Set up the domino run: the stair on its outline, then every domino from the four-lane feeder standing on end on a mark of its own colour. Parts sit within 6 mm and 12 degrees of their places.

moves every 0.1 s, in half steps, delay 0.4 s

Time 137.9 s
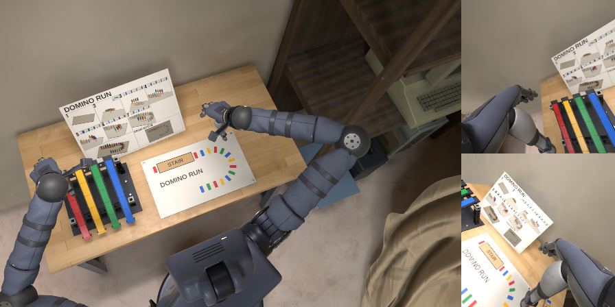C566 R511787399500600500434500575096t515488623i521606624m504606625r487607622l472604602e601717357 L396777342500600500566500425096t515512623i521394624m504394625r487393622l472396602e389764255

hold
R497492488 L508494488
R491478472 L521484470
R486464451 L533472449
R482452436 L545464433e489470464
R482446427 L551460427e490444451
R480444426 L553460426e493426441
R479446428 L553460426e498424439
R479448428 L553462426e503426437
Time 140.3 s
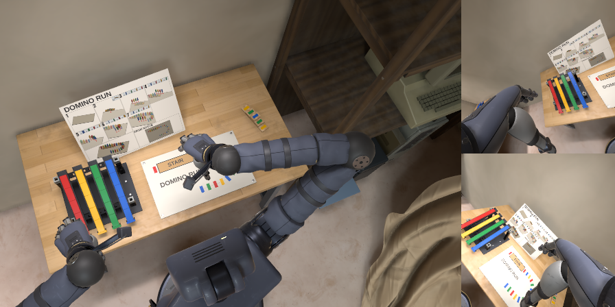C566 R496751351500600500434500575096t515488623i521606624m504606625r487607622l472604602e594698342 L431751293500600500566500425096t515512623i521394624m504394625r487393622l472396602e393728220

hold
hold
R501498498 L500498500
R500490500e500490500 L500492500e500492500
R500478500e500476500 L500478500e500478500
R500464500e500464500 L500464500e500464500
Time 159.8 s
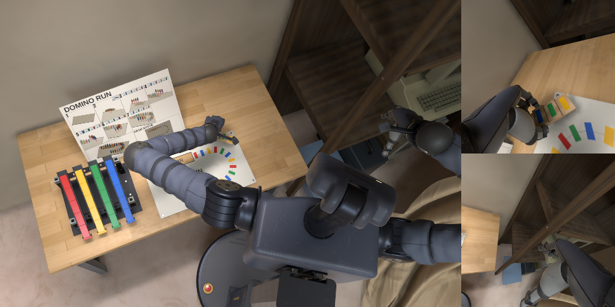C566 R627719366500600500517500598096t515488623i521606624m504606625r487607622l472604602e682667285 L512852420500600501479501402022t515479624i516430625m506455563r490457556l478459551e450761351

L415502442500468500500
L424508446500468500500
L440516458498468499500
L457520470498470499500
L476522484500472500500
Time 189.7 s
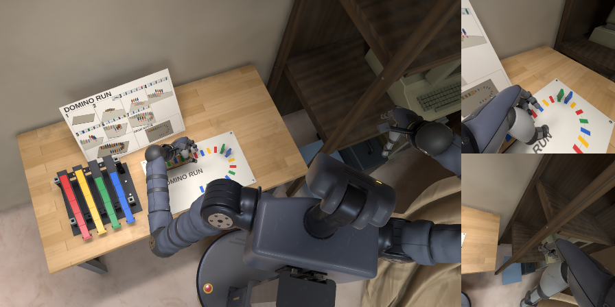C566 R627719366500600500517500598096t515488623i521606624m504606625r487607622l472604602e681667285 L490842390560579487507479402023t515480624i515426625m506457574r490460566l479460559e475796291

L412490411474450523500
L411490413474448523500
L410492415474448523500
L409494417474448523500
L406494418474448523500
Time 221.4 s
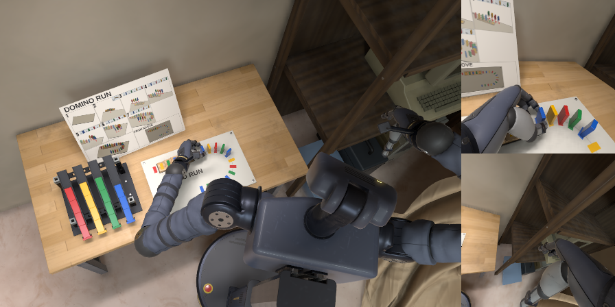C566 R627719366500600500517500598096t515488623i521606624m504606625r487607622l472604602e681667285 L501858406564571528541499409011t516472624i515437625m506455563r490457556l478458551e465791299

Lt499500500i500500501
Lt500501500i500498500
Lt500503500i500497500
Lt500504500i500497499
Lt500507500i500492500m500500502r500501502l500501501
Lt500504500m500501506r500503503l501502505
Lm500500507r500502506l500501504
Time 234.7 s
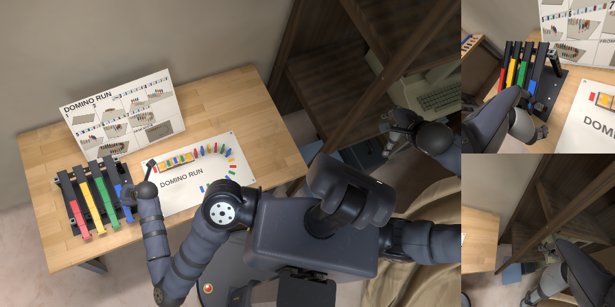C566 R628719366500600500517500598096t515488623i521606624m504606625r487607622l472604602e681667285 L444837346521598506597479487024t515480624i516427626m507456574r490460566l479461560e483784263

L421536456476474508500e467502542
L443544475484484506500
L469548494
L488542506497498501500
L497530507
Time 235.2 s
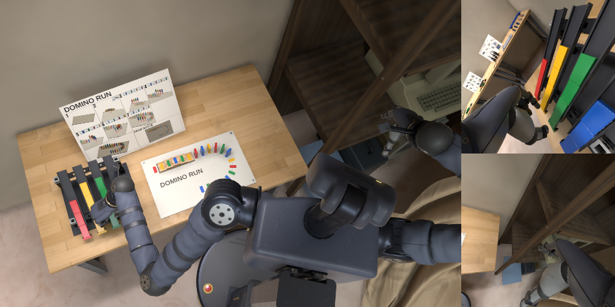C566 R627719366500600500517500598096t515488623i521606624m504606625r487607622l472604602e682667285 L416841325512597477593496536024t515480624i516427626m507456574r490460566l479461560e471785275

L500516504
hold
L500502500
hold
hold
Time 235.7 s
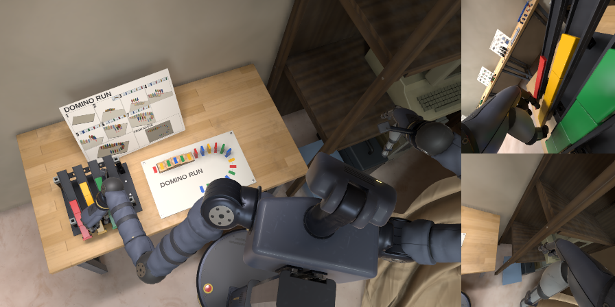C566 R627719366500600500517500598096t515488623i521606624m504606625r487607622l472604602e682667285 L409851324512595473591500541024t515480624i516427626m507456574r490460566l479461560e470787281

hold
hold
L502498501
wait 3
Lt500495500i499506500
hold
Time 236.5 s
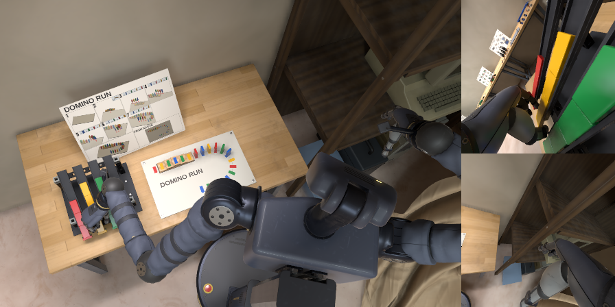C566 R627719366500600500517500598096t515488623i521606624m504606625r487607622l472604602e682667285 L409852324512596473591500541024t515480624i516427626m507456574r490460566l479461560e470787281

Li500506500
Lt500496500i500507499
Lt500496500i500507500
Lt500496500i500506500
Lt500496500i500500499
Lt500497499i501505498l500500499
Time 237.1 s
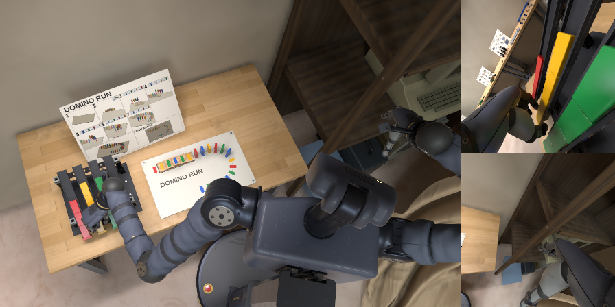C566 R627719366500600500517500598096t515488623i521606624m504606625r487607622l472604602e682667285 L410852324512596473591500541015t515475624i515434626m507456574r490460566l479461560e470787281

Lt501493498i502510497m500500499r500499498l500499498
Lt501490497i502514496m500500497r500500497l501500497
L501498498t501490497r500500497l501499497
L504490497m500500497r500500497
L510480494505504498500m500500497r500500497l501500498
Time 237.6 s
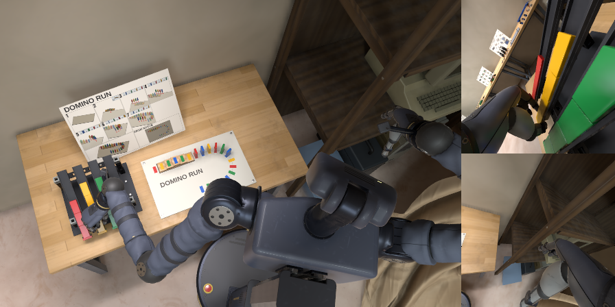C566 R627719366500600500517500598096t515488623i521606624m504606625r487607622l472604602e682667285 L410852324512596473591500541011t515472624i515436625m507456574r490460566l478461560e470787281

L520468494511512496500m500500497r500500497l500500498
L539462503517522493500t501490498m500500497r500500497l500500498
L556462518524532492500e529478439
L573466537529536490500i502512497m500500497r500499497l500499498e533482445
L588472558530536488500e537492460
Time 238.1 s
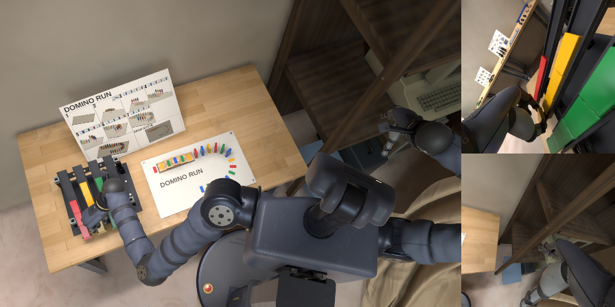C566 R627719366500600500517500598096t515488623i521606624m504606625r487607622l472604602e682667285 L411849323512596475592498539010t515472624i515437625m507456569r490460561l479460556e470787278

L592480571528536487500t502488497i502511497m500500497l500499498e534500476
L592486577528536489500e527502486
L589492583530536488500m500499498r500499499l500499499e520506494
L587498586530538488500e515512501
L582502588530538488500e509516509
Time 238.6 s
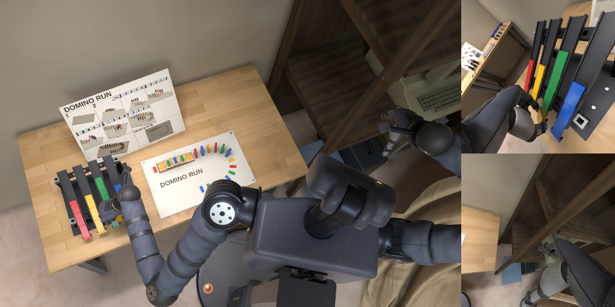C566 R627719366500600500517500598096t515488623i521606624m504606625r487607622l472604602e681667285 L432839336517598496598483503011t515473624i516438625m507456565r490459557l478459552e480783263

L578506591530536488500r499499499e503518517
L577510594530536488500
L573516597530536488500
L571520598530536488500
L568526599530536488500
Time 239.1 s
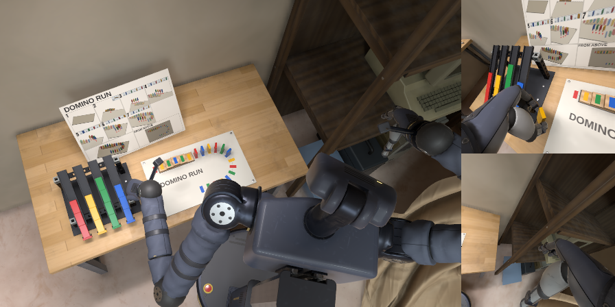C566 R628719366500600500517500598096t515488623i521606624m504606625r487607622l472604602e681667285 L454838357528595513592477468011t515473624i516438625m507455563r490458556l478458551e484785263

L562530594530536488500
L554532586530538488500
L546532571530538488500
L537532553529536490500e417468553
L523528535527532491500e407452555
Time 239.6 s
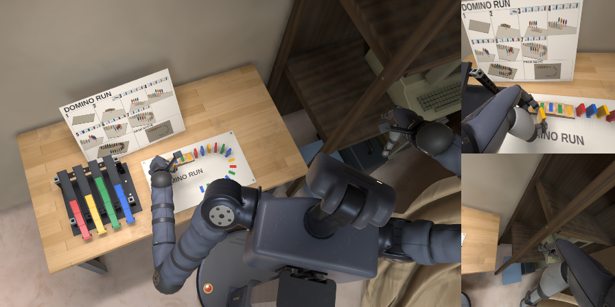C566 R628719366500600500517500598096t515488623i521606624m504606625r487607622l472604602e681667285 L476844386547584526570483430011t515473624i516438625m507455563r490458556l478458551e480792276

L509522518519522493500e424454548
L503516508513514495500e454470536
L501510503508508497500e480486519
Le495496506
hold
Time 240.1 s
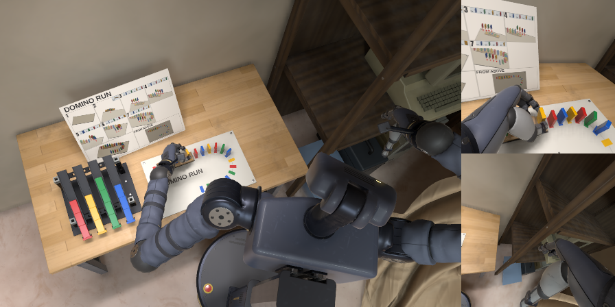C566 R627719366500600500517500598096t515488623i521606624m504606625r487607622l472604602e682667285 L486851399563572528544497410011t515473624i516438625m507455563r490458556l478458551e461785290

hold
hold
hold
L497500501
hold
L498500499
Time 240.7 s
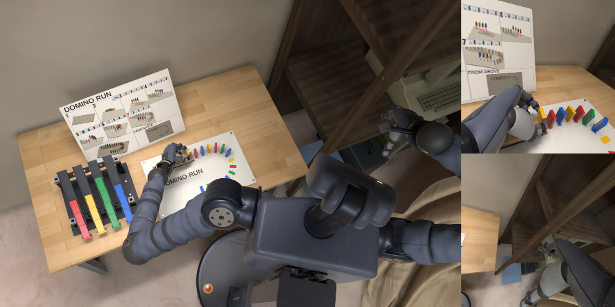C566 R627719366500600500517500598096t515488623i521606624m504606625r487607622l472604602e681667285 L486852400565571529540500408011t515473624i516438625m507455563r490458556l478458551e458783293

hold
hold
hold
L505506503499500502500
L506510505498500504500
L504512506498500504500
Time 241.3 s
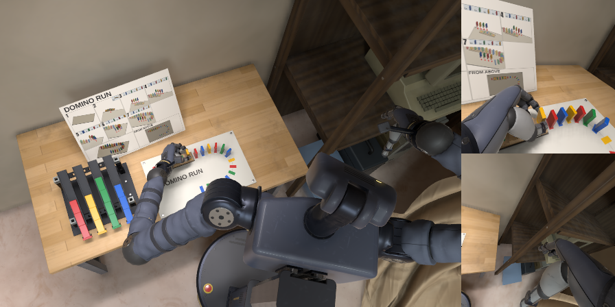C566 R627719366500600500517500598096t515488623i521606624m504606625r487607622l472604602e681667285 L486852400565571528540500409011t515473624i516438625m507455563r490458556l478458551e459783292

L503516504496500503500
L502516501
L500512500
L500508500
hold
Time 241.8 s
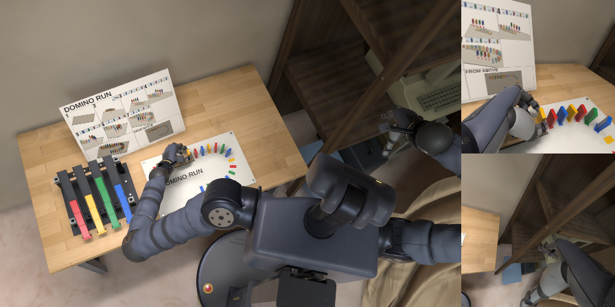C566 R627719366500600500517500598096t515488623i521606624m504606625r487607622l472604602e681667285 L487855401563572527540499409011t515473624i516438625m507455563r490458556l478458551e458783295

hold
hold
Lt500494499i500505499
Lt499500500i500500501
Lt500502500i500499500
Lt500503500i500498500
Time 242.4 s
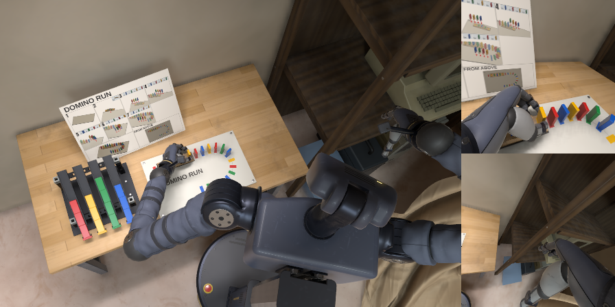C566 R628719366500600500517500598096t515488623i521606624m504606625r487607622l472604602e681667285 L487856401563573527540499409011t516473624i516438625m507455563r490458556l478458551e459784295

Lt500504500i500497499
Lt500507500i500490500m500500502r500501502l500501501
Lt499504500m500502506r501503503l501502505
Lm499502507r500501506l500501503
Lm499501507r500501504l501502503
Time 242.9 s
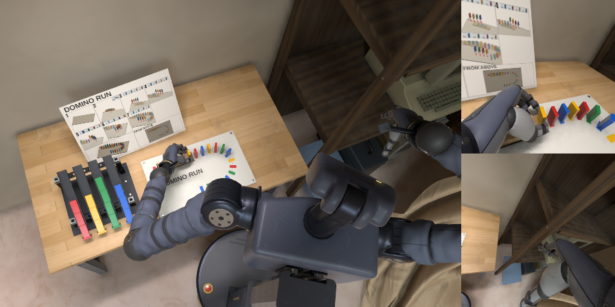C566 R627719366500600500517500598096t515488623i521606624m504606625r487607622l472604602e681667285 L487857401563573527540499409016t516476624i516435626m507455563r490458556l478458551e459784295

Lm500500505r500500503l501502503
L496496498m500500504r500500502
L491488496i499501500r500500502l500500502
L482478491r500500502
L472468484r500500502l500500501
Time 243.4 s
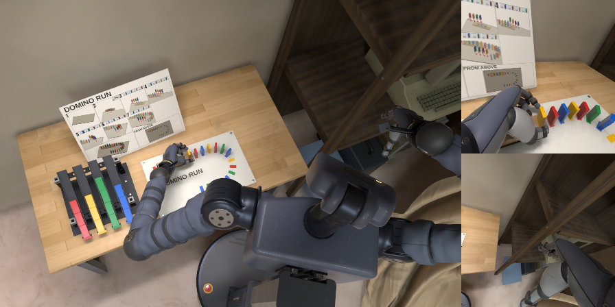C566 R627719366500600500517500598096t515488623i521606624m504606625r487607622l472604602e681667285 L487857401563573527540499409024t515480624i516426626m506457572r490460562l479461556e459784295

L460462468496494503500r500500502l500500502
L454460449491488505500e479448450
L457464437485480504500e529488416
L459472429477470507500e573524402
L459478423472464511500
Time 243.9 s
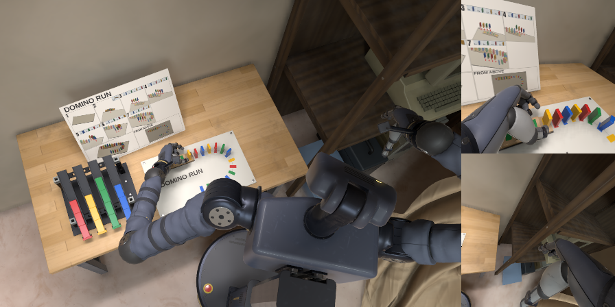C566 R627719366500600500517500598096t515488623i521606624m504606625r487607622l472604602e681667285 L481850396562574527542498409023t515480624i515427626m506457574r490460565l478462559e454777291

L457484419467458513500
L454488416462452515500
L452488415459448516500
L451486417460450514500
L449488420462450515500
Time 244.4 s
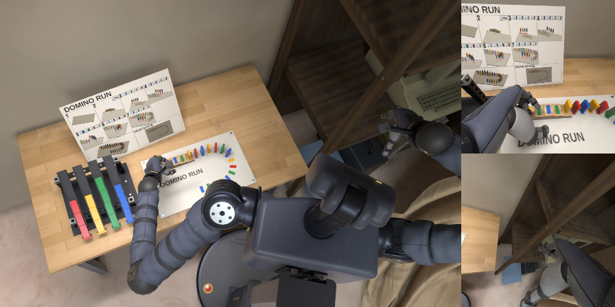C566 R628719366500600500517500598096t515488623i521606624m504606625r487607622l472604602e681667285 L468843377548584526567485427023t515480624i515427626m506457574r490460566l478461560e470779269

L447490421460450514500
L445490425460450514500e494508513
L441490429460452514500
L437492432460452514500
L432496434460452514500
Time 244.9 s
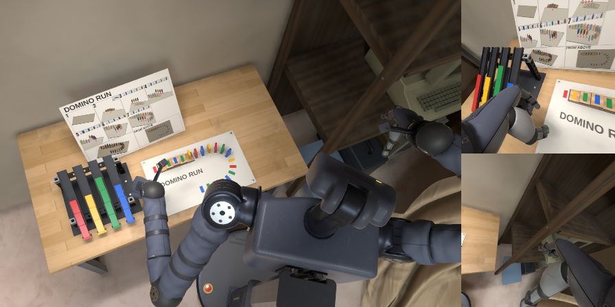C566 R628719366500600500517500598096t515488623i521606624m504606625r487607622l472604602e681667285 L453840354525596511594478474023t515480624i515427626m506457574r490460566l478461560e482783263

L427502439464454511500
L428514448467460509500e460500538
L436534463474470508500e455494538
L447552481481480507500
L470556499
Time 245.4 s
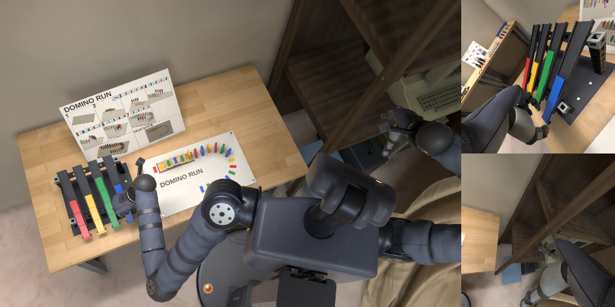C566 R627719366500600500517500598096t515488623i521606624m504606625r487607622l472604602e682667285 L434838334513598485597491524023t515480624i515427626m506457574r490460566l478461560e477786270

L490548506497498501500
L498532508
L500518504
L499508502
hold
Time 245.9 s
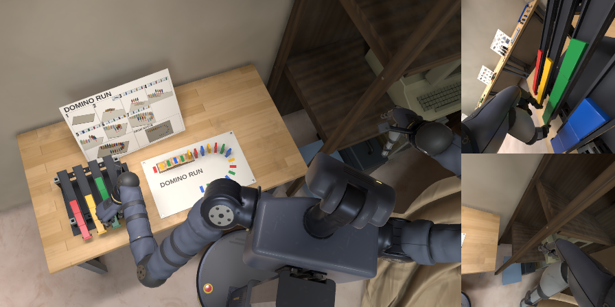C566 R627719366500600500517500598096t515488623i521606624m504606625r487607622l472604602e682667285 L422849329512596474591500541023t515480624i515427626m506457574r490460566l478461560e471787278

hold
hold
hold
hold
L503498499
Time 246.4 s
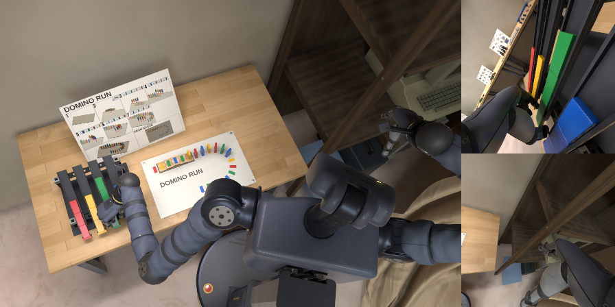C566 R627719366500600500517500598096t515488623i521606624m504606625r487607622l472604602e681667285 L422852330512596474591500541023t515480624i515427626m506457574r490460566l478461560e471788280

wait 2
Lt500498500i500504499
Lt500495500i500507499
hold
Lt500495500i500505500
Lt500496500i500504500
Lt499496500i500504500
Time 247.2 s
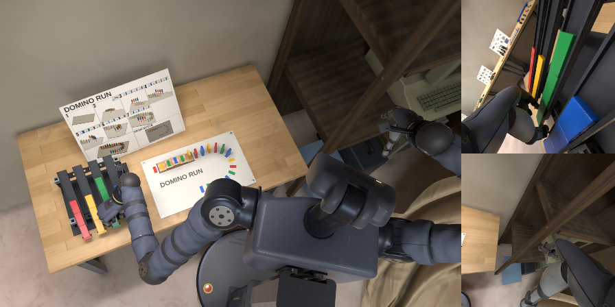C566 R627719366500600500517500598096t515488623i521606624m504606625r487607622l472604602e681667285 L422852329512596474591500541020t515478624i515430625m506457574r490460566l478461560e471788279

Lt499495500i500505500
Lt500495500i500499500
Lt501497499i501504499
Lt501493498i501508498m500500498r500499498l501499498
Lt501490496i502513496m500500497r500500497
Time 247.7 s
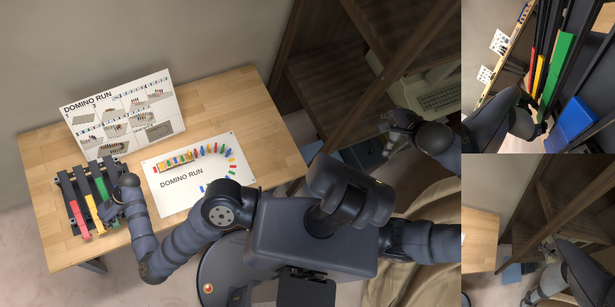C566 R627719366500600500517500598096t515488623i521606624m504606625r487607622l472604602e681667285 L422852329512596474591500541011t515472625i515435626m506457574r490460566l478461560e471788279

L501496498t501490497m500500497r500500497l501499497
L503490495t501489497i502512497m500500497r500500497
L510476489504506497500m500500497r500500497l500500498
L516462485512514494500m500500497r500500497l500500498
L532456493521524492500e519466436
L554458508527534491500t501488497m500500497r500499497l500499498e529464430
L572468535530540488500e534476443
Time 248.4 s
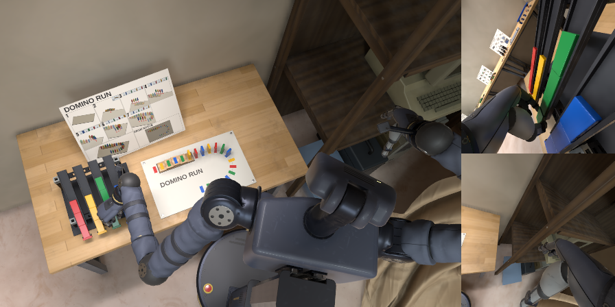C566 R627719366500600500517500598096t515488623i521606624m504606625r487607622l472604602e681667285 L423850329512596474592499540010t515471624i516436625m506457570r490460562l479460557e472787277

L582482561533542487500m500500497r500499497l500499498e531490464
L581494581533542487500e521498484
L577502590534542485500m500499498r499499498l500499498e512506497
L568506595536542486500e504508506
L562506598535540488500e495512515
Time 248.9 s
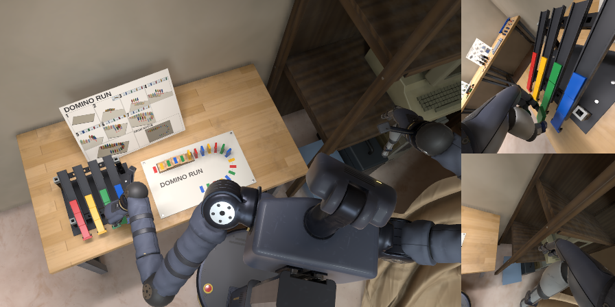C566 R628719366500600500517500598096t515488623i521606624m504606625r487607622l472604602e681667285 L436840333516598492598485511010t515471624i516436626m506456566r490459558l478459553e479780262

L560506602535542488500
L556508605534542485500
L551510606534542485500
L548512607535542488500
L546516599535542488500
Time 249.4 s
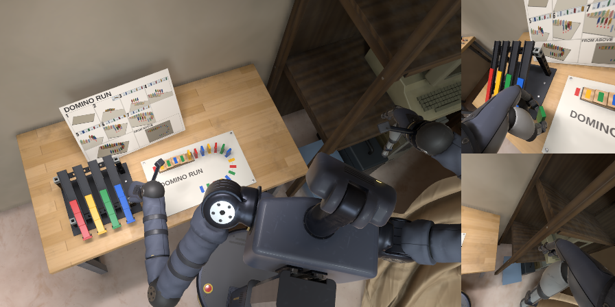C566 R627719366500600500517500598096t515488623i521606624m504606625r487607622l472604602e681667285 L456841359529595514591477466010t515471624i516436626m506456564r490458556l478458551e479783265

L544522588534542485500
L536524564530536488500e435476553
L524522538525528490500
L522522524522526491500
L514522522518520495500e404420585
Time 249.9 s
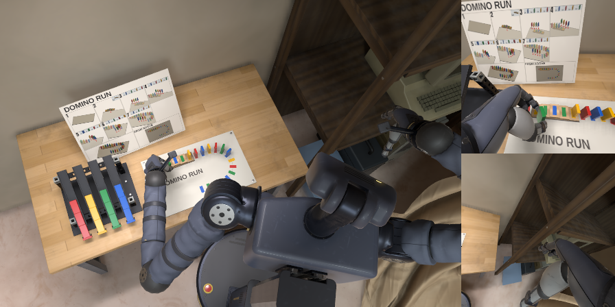C566 R627719366500600500517500598096t515488623i521606624m504606625r487607622l472604602e682667285 L471843387549583526567484427010t515471624i516436626m506456564r490458556l478458551e468785278

L502520514514512498500e399396614
L502514505511512496500e427410611
L504508502509512495500e463446578
L502502501505508498500e487480536
hold
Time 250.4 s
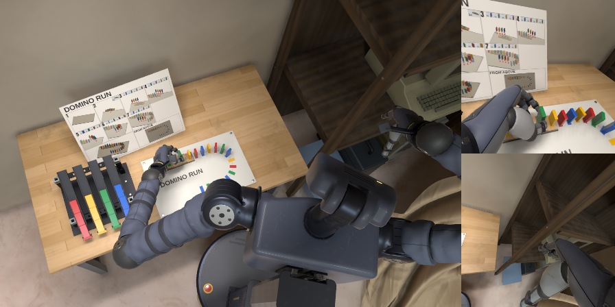C566 R627719366500600500517500598096t515488623i521606624m504606625r487607622l472604602e682667285 L479849396562573529546496411010t515471624i516436626m506456564r490458556l478458551e445767299

hold
hold
hold
Lt502489497m500499499r500499500
L499500502
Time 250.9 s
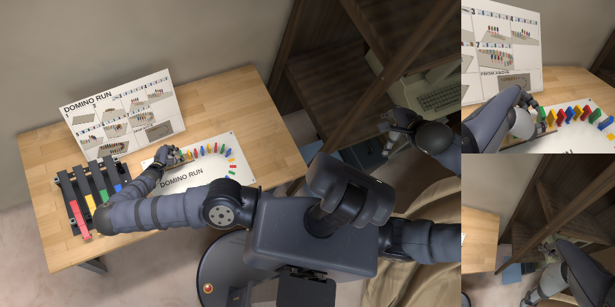C566 R628719366500600500517500598096t515488623i521606624m504606625r487607622l472604602e681667285 L479850396565570528540500408010t515471624i516436626m506456564r490458556l478458551e441760309

hold
hold
hold
hold
L504514502501498503500
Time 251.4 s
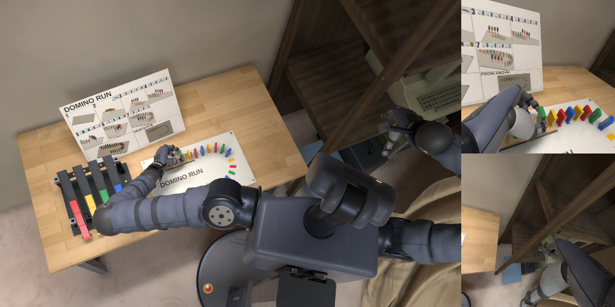C566 R627719366500600500517500598096t515488623i521606624m504606625r487607622l472604602e681667285 L479850397565570528540500408011t516471624i516436626m506455563r490458556l478458551e441760309

L505524503503496504500
L505522503
L502514501
L500508500499500502500
hold
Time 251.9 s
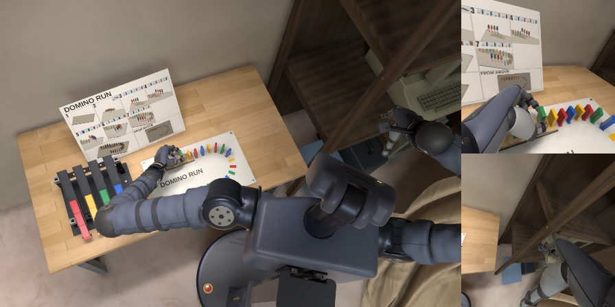C566 R627719366500600500517500598096t515488623i521606624m504606625r487607622l472604602e681667285 L480852397564571529541501409011t516471624i516436626m506455563r490457556l478458551e441762308

hold
Lt500491498i501509497
Lt500497499i500503499
Lt500501500i500499500
Lt500502500i500498500
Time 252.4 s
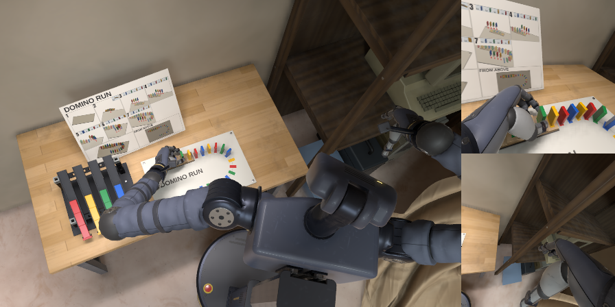C566 R628719366500600500517500598096t515488623i521606624m504606625r487607622l472604602e681667285 L480855397563571530541502409011t517471624i516437625m506455563r490457556l478458551e443766307

Lt500503500i500497500
Lt500504500i500496500
Lt499507500i500492500m500501505r500500503l501502502
Lt499505500m500502507r500501504l500501502
Lt499503500m500502507r500502507l501502505
L500500500t499501500i499499500m500500506r500501504l500500504
L498500499m500500504r500499503l500501502
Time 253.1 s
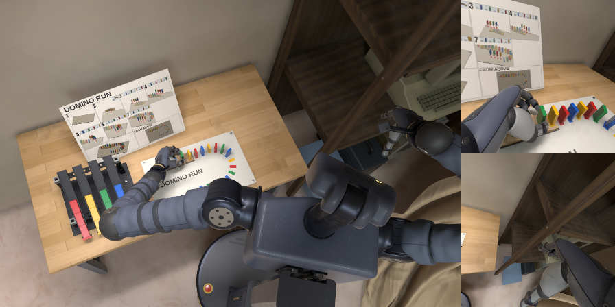C566 R627719366500600500517500598096t515488623i521606624m504606625r487607622l472604602e681667285 L480855397563572530541502409018t517476624i516432625m506455563r490457556l478458551e444766307

L493494497m500500503r500500502l500500502
L486484491r500500502
L477474482
L472470471498498499500r500500501l501500502
L472472456493492501500r500501501
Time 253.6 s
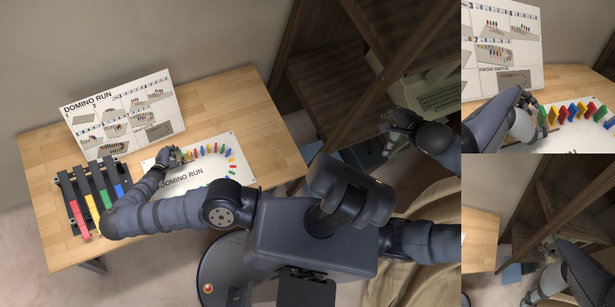C566 R627719366500600500517500598096t515488623i521606624m504606625r487607622l472604602e681667285 L480855397563572530541502409024t515480624i515426625m506457573r490458563l478460556e443765307

L478480445489484504500
L484486450487480505500r500501501
L489490459487482505500
L489492464486482507500
L487494467484482506500
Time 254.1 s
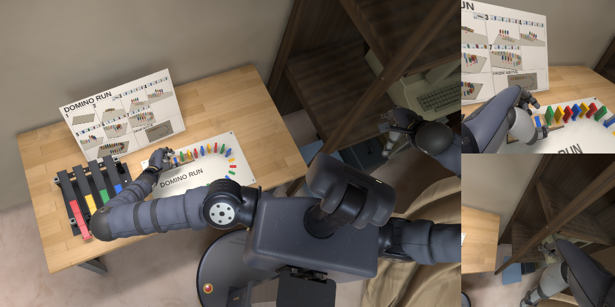C566 R627719366500600500517500598096t515488623i521606624m504606625r487607622l472604602e681667285 L473848389561573530545499411024t515480624i515426625m507457574r490459565l479461559e442758296

L484496459476472508500
L481494447468460511500
L476492435463450513500
L472490433460450514500
L468490436459450516500
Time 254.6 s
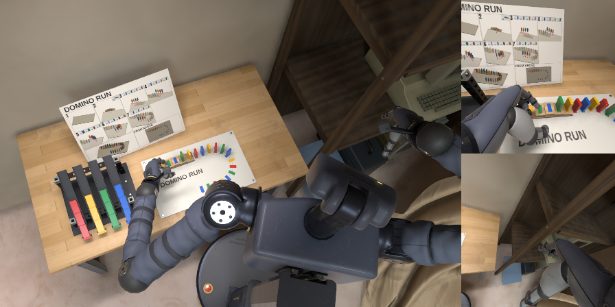C566 R628719366500600500517500598096t515488623i521606624m504606625r487607622l472604602e681667285 L469846379553580530559491420024t515480624i515426625m507457574r490460566l479460559e462773272

L466492442459450516500e523524513
L464492445460450514500e502522523
L462492446458450513500e494524535
L459492447458450513500e502534547
L455494450460452514500e496534554
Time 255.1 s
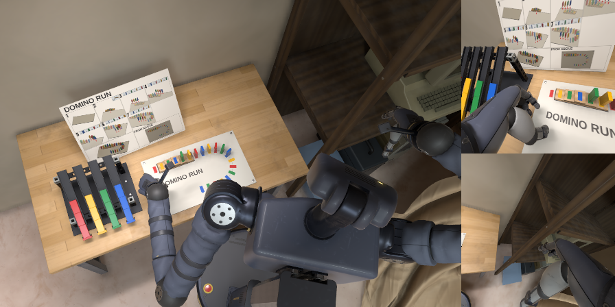C566 R628719366500600500517500598096t515488623i521606624m504606625r487607622l472604602e681667285 L460844360529594516591479463024t515480624i515426625m507457574r490460566l479460559e487787264

L454498452461454512500e482526551
L451500454464458511500e471516546
L444506460471466510500e471506537
L441516465478476509500
L455530478487486505500
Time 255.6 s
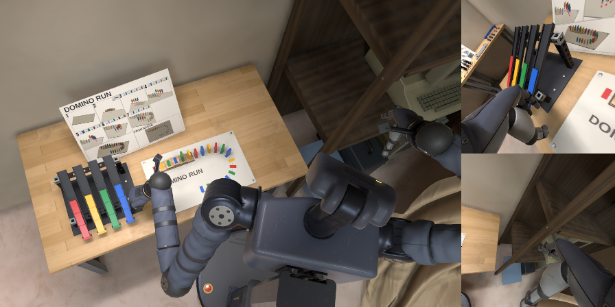C566 R628719366500600500517500598096t515488623i521606624m504606625r487607622l472604602e681667285 L448842344515598490598487516024t515480624i515426625m507457574r490460566l479460559e486795275

L477542498
L492538507
L497524505
L498512504
hold
